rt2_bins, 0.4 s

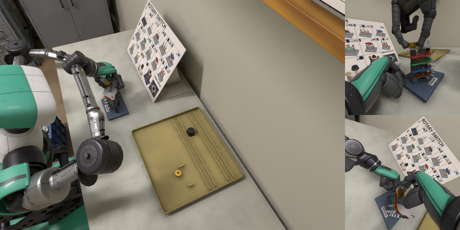R 482 115 127, 0 0 -100, 85 53 0, 18, tips 15 29 124, 24 63 125, 6 61 125, -10 40 66, -21 39 60. L 516 125 21, 7 -74 -67, -78 38 -51, 0, tips 21 -44 80, 17 -51 125, 6 -43 74, -10 -40 67, -22 -39 60. Base. Camera 432 -577 806, 27 51 -82, 89 -45 2

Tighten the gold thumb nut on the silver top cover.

0 128 128 128 128 128 128 245 129 138 125 127 123 127 128 124 126 129 128 126 128 128 126 128 128 128 128 128 128 255 128 128 128 128 128 128 128 128 128 128 128 128 128 128 128 128 128 128
